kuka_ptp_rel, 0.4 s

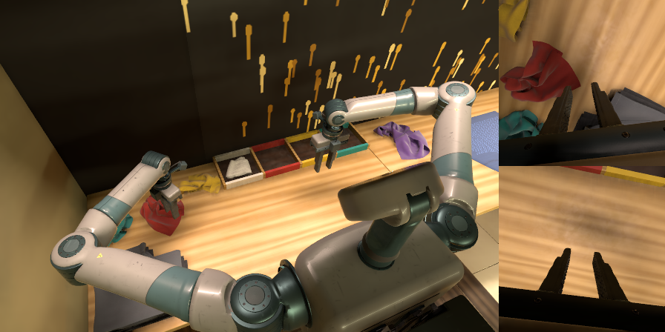R joints 108 47 -110 117 98 -78 68, 536 -236 213, 0 0 -100, 0 -100 0, 40. L joints 83 55 -88 101 85 -87 -18, 604 354 140, 0 0 -100, -90 -45 0, 35. Torso joints 736. Base. Camera -118 326 1097, 63 -25 -73, -37 -93 -1

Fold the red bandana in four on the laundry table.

L: PTP_REL {A1 -3.22, A2 -0.03, A3 -1.34, A4 -3.21, A5 -2.18, A6 4.21, A7 -17.41}
L: GRIP(30.2)
